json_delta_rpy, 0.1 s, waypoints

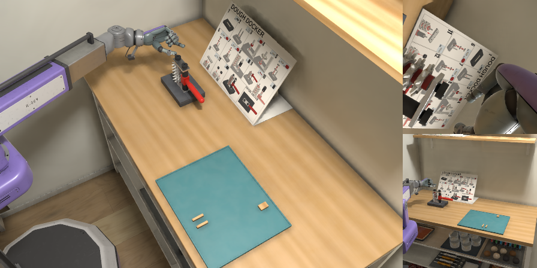R 818 -36 201, 20 -97 -17, 98 19 3, 18, tips 15 22 122, 15 73 123, 6 36 87, -9 32 78, -18 32 70. Base. Camera 27 -942 1172, 45 44 -78, 70 -71 0

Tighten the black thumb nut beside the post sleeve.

{"arm": {"position": {"x": -2.8, "y": -6.4, "z": 6.0}, "rotation": {"roll": -0.5, "pitch": 0.0, "yaw": 15.9}, "thumb": {"thumb_x": 0.0, "thumb_y": -0.4, "thumb_z": 0.3}, "index": {"index_x": -0.1, "index_y": 0.0, "index_z": 0.3}, "middle": {"middle_x": 0.1, "middle_y": 0.6, "middle_z": 0.3}, "ring": {"ring_x": 0.2, "ring_y": -1.0, "ring_z": -0.9}, "little": {"little_x": 0.2, "little_y": 0.2, "little_z": 0.6}}, "base": {"forward": 0.1, "left": 0.0, "turn_left": 0.0}}
